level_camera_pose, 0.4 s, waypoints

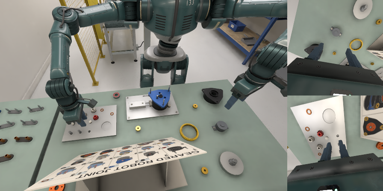R -272 512 292, 1 100 0, 17 0 -98, 24. L 365 419 322, 1 100 1, -88 1 -47, 73. Base. Camera 605, -1 76 65, 100 1 0
R432628323501600500517500402024 L591605330501600501412501453073 B500500500

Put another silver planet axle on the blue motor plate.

R422633319500600499517499402024
